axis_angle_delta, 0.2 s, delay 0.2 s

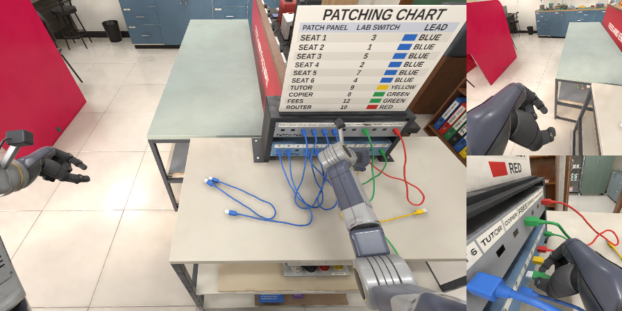R 667 -414 898, 64 -9 -76, -6 -100 7, 1, tips 16 36 125, 17 59 126, 6 45 63, -10 43 56, -22 42 51. L 457 369 1063, 28 -45 -85, -85 -53 0, 15, tips 15 -26 124, 15 -68 126, 6 -43 74, -10 -40 66, -21 -39 60. Base. Head 0 47. Camera 112 0 1493, 68 0 -73, 0 -100 0

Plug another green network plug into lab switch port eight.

right position: 0.1 0.0 0.0; gripper: 0.0; thumb: 0.6 3.0 -1.3; index: 0.5 -3.1 -1.6; middle: 0.0 0.0 0.0; ring: 0.0 0.0 0.0; little: 0.1 -0.1 0.0
left position: 0.0 0.0 0.0; gripper: 1.5; thumb: 0.0 0.0 0.0; index: 0.0 0.1 0.0; middle: 0.0 0.0 0.0; ring: -0.1 0.0 0.0; little: 0.0 0.0 0.0
base: 0.0 0.0 0.0
head: -0.2 -0.1
